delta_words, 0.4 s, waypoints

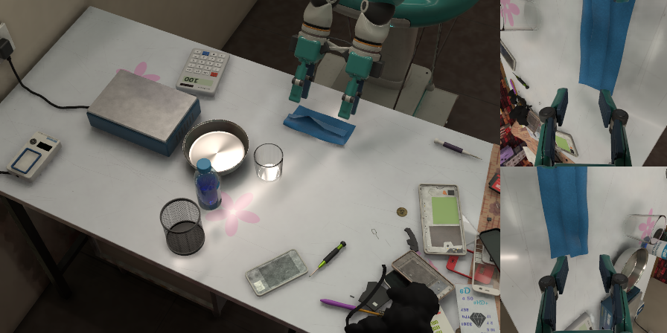R 57 1236 1088, -25 81 -53, -36 -59 -73, 44. L 164 1235 1034, -26 81 -53, 35 59 73, 44. Camera 1302, -4 81 58, 100 5 0

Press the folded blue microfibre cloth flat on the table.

R right 5 up 8 away 8 tipaway 0 L right 4 up 10 away 8 tipaway 0 close 1
